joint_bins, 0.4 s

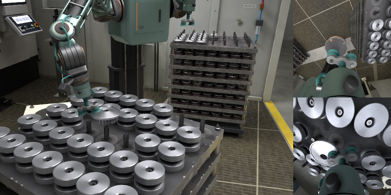R joints 115 28 -32 66 -41 -39 27, 576 -557 201, 13 18 -98, -58 -79 -22, 0. L joints 145 -4 56 96 45 -51 14, 458 -33 438, 0 0 -100, 0 -100 0, 40. Torso joints 779. Camera 1340 -865 585, -76 53 -38, 57 82 2

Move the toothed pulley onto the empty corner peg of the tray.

130 122 127 134 130 130 130 0 128 129 128 129 128 128 128 255 128
